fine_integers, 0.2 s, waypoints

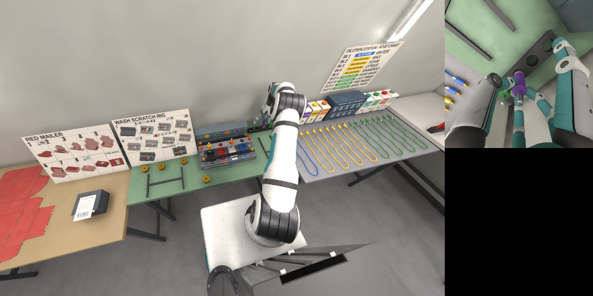R 687 -322 87, 0 1 -100, 98 -19 0, 21, tips 0 -17 146, 89 -29 145, 11 16 146, -11 15 146, -89 -29 145. Base. Head -14 54. Camera 14 167 837, 56 -14 -81, -25 -97 0
68701,-32195,8654,-24247,-19932,-92,2058,0,-1732,14626,8917,-2920,14522,1121,1578,14588,-1062,1477,14621,-8914,-2917,14499,0,0,0,-2502,9500

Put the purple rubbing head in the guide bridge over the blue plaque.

68790,-32345,10332,-24247,-19931,-92,617,0,-391,13887,8945,-2943,14513,425,545,13960,-321,438,13979,-8959,-2936,14499,15,-13,-5,-2437,9502
